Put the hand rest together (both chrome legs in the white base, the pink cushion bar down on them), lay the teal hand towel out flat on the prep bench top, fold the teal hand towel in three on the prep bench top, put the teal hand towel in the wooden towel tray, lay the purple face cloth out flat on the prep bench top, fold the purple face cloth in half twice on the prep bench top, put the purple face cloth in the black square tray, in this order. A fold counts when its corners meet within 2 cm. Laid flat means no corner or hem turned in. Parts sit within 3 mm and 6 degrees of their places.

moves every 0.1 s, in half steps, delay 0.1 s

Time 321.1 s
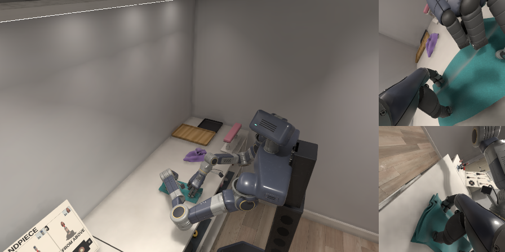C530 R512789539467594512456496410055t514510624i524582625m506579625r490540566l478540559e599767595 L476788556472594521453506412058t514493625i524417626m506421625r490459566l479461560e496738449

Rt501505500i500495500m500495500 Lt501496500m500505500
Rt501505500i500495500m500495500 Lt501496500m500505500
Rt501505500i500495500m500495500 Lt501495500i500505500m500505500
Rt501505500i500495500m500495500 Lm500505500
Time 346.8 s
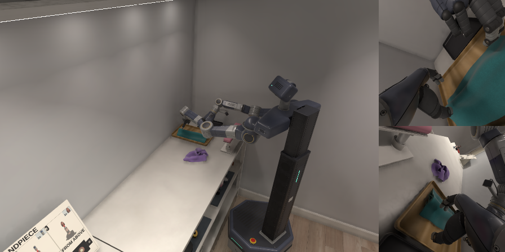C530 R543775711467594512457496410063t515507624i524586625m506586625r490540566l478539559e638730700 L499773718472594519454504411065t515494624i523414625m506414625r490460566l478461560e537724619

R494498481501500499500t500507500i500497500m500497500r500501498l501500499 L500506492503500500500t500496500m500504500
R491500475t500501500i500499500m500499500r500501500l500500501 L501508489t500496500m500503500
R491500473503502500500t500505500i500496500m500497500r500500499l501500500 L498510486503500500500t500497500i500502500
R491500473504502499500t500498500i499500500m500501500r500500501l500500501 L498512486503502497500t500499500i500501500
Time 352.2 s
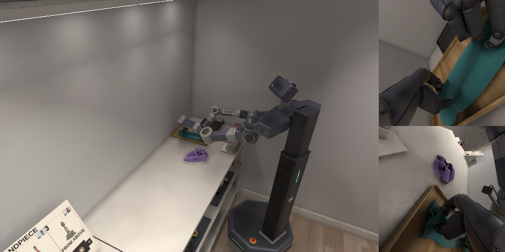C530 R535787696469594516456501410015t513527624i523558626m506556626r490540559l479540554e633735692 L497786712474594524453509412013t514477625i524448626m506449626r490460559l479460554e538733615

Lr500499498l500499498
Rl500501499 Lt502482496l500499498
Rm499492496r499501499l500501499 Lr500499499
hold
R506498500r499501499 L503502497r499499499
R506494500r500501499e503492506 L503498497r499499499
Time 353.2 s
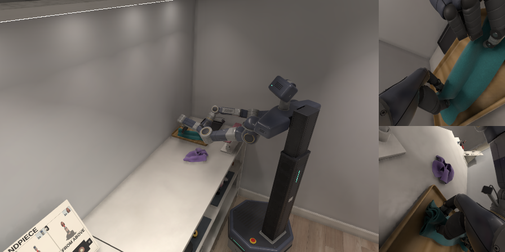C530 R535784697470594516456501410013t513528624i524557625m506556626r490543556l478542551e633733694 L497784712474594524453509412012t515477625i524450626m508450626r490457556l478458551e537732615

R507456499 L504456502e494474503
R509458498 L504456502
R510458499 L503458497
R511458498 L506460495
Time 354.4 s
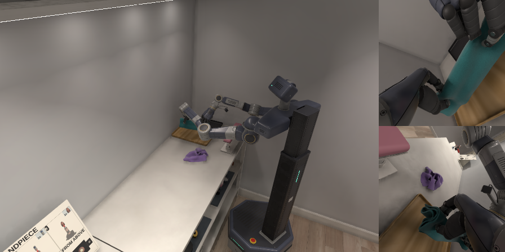C530 R539758696470594516456501410013t513528624i524557625m506556626r490543556l478542551e637726701 L500758711474594524453509412012t515477625i524450626m508450626r490457556l478458551e532721608

R509472495 L510472499
R507482499 L507482499
R506490500 L506490500
R504496499
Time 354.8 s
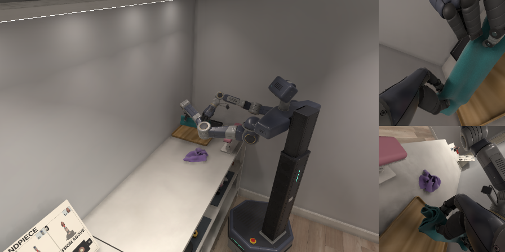C530 R541752695470594516456501410013t513528624i524557625m506556626r490543556l478542551e638723702 L502752711474594524453509412012t515477625i524450626m508450626r490457556l478458551e531718608

hold
R504498499
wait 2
R503500497 L501500499
R502504496 L501502499
R500510497 L501508501
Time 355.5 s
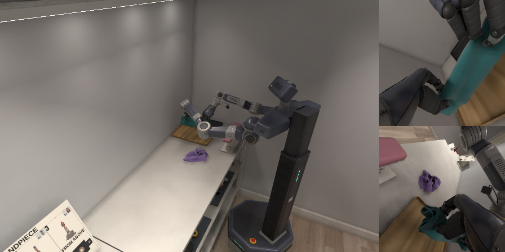C530 R541752695470594516456501410013t513528624i524557625m506556626r490543556l478542551e638723702 L502752711474594524453509412012t515477625i524450626m508450626r490457556l478458551e531718608

R500516497499500501500 L500514503
R500518497 L500518503
R499518499499500501500 L501518504
R497518497 L500520506
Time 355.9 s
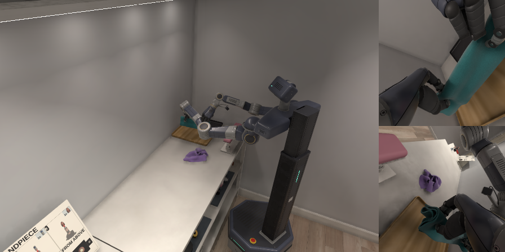C530 R540756695469594516456500410013t513528624i524557625m506556626r490543556l478542551e637725701 L501756712474594524453509412012t515477625i524450626m508450626r490457556l478458551e532720609

R497518497499500501500 L500520506499500501500
R494520497 L501522504
R494520497499498501500 L501522504
R496520498 L501518504
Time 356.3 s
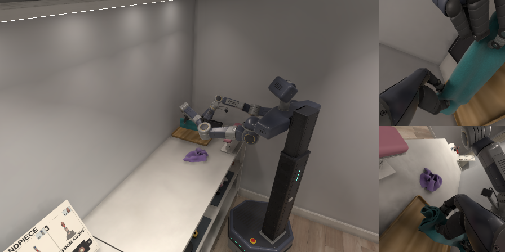C530 R538760695469594515456499410013t513528624i524557625m506556626r490543556l478542551e636727700 L501761713474594523453509412012t514477625i524450626m508450626r490457556l478458551e533722611

R499520499499500501500 L501516504499498501500
R500520497499500501500 L503518503
R499520499499500501500 L501520501e507502510
R497522497497500503500 L500522503
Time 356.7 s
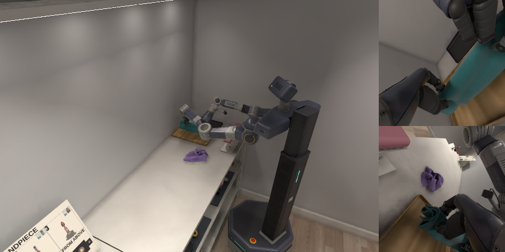C530 R537765694468594513457498410013t513528624i524557625m506556626r490543556l478542551e636729698 L500765714473594522453508412012t514478625i524450626m508450626r490457556l478458551e534724612

R497522497 L498522504
R497522497 L501520504
R497520497499498501500 L503518503
R496522496 L503520500499500501500
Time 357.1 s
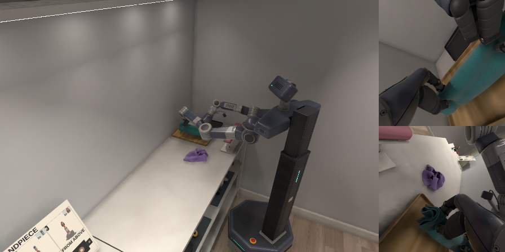C530 R535770694467594512457496410013t513528624i524557625m506556626r490543556l478542551e635731696 L499770715473594522453508412012t514478625i524450625m508450626r490457556l478458551e535725614

R496522496499500501500 L501520501
R500522497 L501518501
R501520499 L503518503
R503518500 L504520502
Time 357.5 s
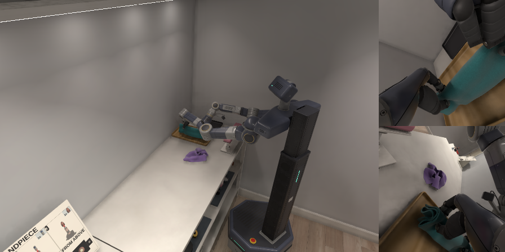C530 R534776693467594511458495410013t513528624i524557625m506556626r490543556l478542551e633732694 L499775716473594522453507412012t514478625i524451625m508450626r490457556l478458551e537727616

R506518500 L504518502
R508518506 L507516505
R508516512 L511516512
R512512513 L512514516
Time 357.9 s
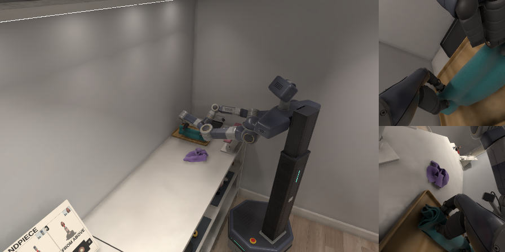C530 R534780694467594511457495410013t513528624i524557625m506556626r490543556l478542551e633734693 L499780717473594522453507412012t514478625i524451625m508450626r490457556l478458551e538728618

R515512514 L513512518
R513514515 L509514513
R509516513 L508518509
R507516510 L507516507
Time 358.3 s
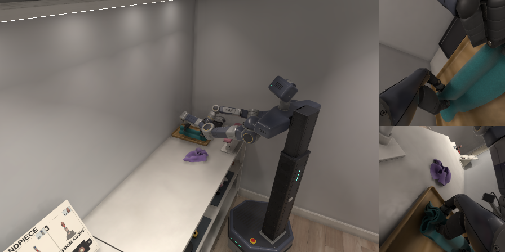C530 R536784697467594511457495410013t513528624i524557625m506556626r490543556l478542551e634735694 L501784721473594522453507412012t514477625i524451625m508450626r490457556l478458551e542729624

R505514506 L508514506
R506510503 L508508503
R506508503 L507508502
hold
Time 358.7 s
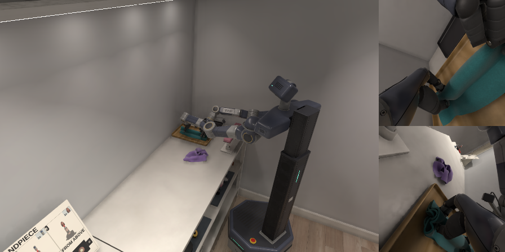C530 R536787699466594511458495410013t513528624i524557625m506556626r490543556l478542551e633735693 L501786722473594522453507412012t514478625i524451625m508450626r490457556l478458551e544729627

hold
hold
R506506503t503511498i499498499m500494497l500500501 L504506496t502483496i499504498m498505497r500500501l500500501
Rt503505499i499504500m500502499r500498503 L505506493t501489498i500495500m499495499r500501502
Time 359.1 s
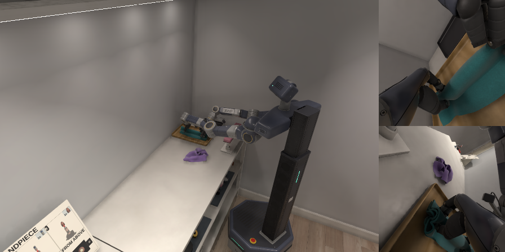C530 R536787699466593511458495410013t513528624i524557625m506555626r490543556l478542551e633735693 L501786723473594522454507412012t514478625i524451625m508450626r490457556l478458551e545728628

R507508505497500500500t502498500i500510500m500511499r500499505l501499504 L502508487501500499500t501496499i501484501m500484499r500502505l501501504
R510508505t502496500i500511500m500512499r500498506l501498505 L501510483503500497500t502498500i501482501m499482500r500502508l501502505
R508506503497498500500t502495500i500510500m500511499 L501508486t502499500i500481499m499485500r500501507
Rt503495501i500508501m500507500r500500502 L502506490501502499500t503501500i499485497m499493500
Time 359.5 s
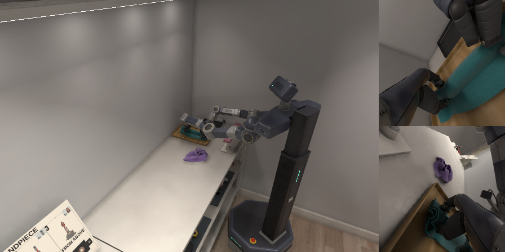C530 R537787700466594509458494410024t513527624i523566625m506567625r490541561l479540555e633735693 L501787721473594523453509412023t513474624i524438626m507434625r490460563l479460555e543730625

R504502499m500502500r500500502l500500502 Li499489497m500498500r500500502l500500502
Rt503496501m500499500r500500502 Lt503503500i500493498m500501500
Rr500500502l500500502 Lt504503501l500500502
Ri501502500r500500502 Lt502498500i500497501l500501502
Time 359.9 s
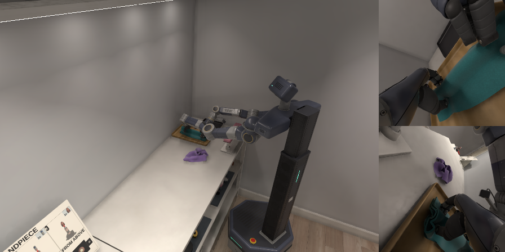C530 R537787700466594508459493409031t514524624i523571625m506570625r490541564l478540558e633734693 L501787720474593524453509412031t513474624i523425623m506430625r490460566l478460558e542731624

Rt503492500i501507500m500505500 Lt502495500i500499502m500502499r500500499l500501501
Rt503487500i501512500m500509500l500499501 L504504496497498500500t502500500m500499499
R506506500t503486500i501512500 L506502497494496503500t502508501i501498501m500494500r501500500
Rt502489500 Lt502514501i501497501m500490501r500500501
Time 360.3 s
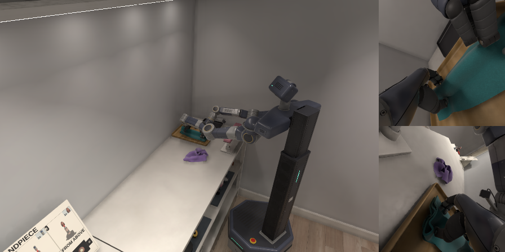C530 R537787700466594509459493409045t515517624i524579625m506576625r490541566l478539559e633734693 L501787720473594523453508412031t513472624i523424625m506429625r490460565l478461559e542731624

Rt502492500 Lt502514501i501496501
Lt502513500i500496501m500495500
Rt501504500i499499500m500499500 L502504496t502510500i500497500
Rt500511500i499496500m500497500r500500498l501500498 Lt502508500i500497500
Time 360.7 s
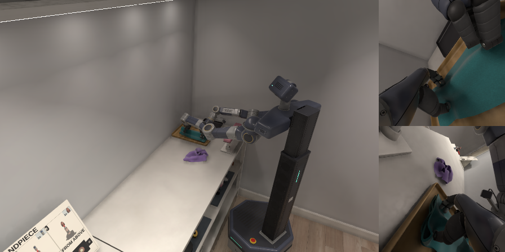C530 R537787700466594509459493409055t515511624i524583625m506579625r490541566l478539560e633734693 L501787720472594521454507411050t514485624i524420626m506420626r490460566l478461559e542731624

R504504502500502500500t501515499i499494500m500495499r500500497 Lt502506500
Ri500494500l501501497 Lt503505500
Ri500495500m500497500r500500497 Lt503503500
Rt501503500r500500497l501500498
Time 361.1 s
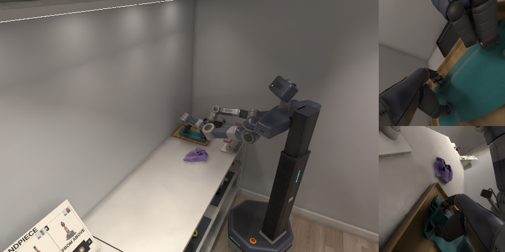C530 R537788701466594509458493410038t515524623i523579625m506574624r490541563l479540557e633735693 L501787721472594521454506412055t514490624i524419625m506420625r490460566l478461559e542731624

Rt501501501l500500498 Lt502498501i500501500m500501500
Rt501500501r500500498 Lt502494500i500503499m500503499r500500499
R504504499501500499500t501498501i500499500m500502501 L503504497t501496500i500501500m500501500
Rt500490501i500504500m500508501r500500502l500500502 L503504500499500501500t501502500i500496500m500495500
R503502500501500499500t500484500i500509500m500513500r500500504l500498503 L504504502t501507500i500492500m500490500r500500501
